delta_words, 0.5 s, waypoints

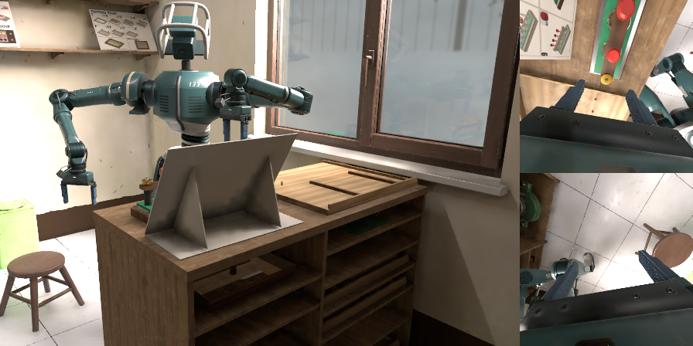R -720 561 1695, 0 100 0, -99 0 13, 110. L -79 261 1468, 0 100 -1, -69 0 72, 75. Base. Camera 1244, 0 25 97, 100 -2 0

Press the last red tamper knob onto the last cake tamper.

R right 0 L right 83 up 11 away 74 tipaway 0 open 28 B500500500
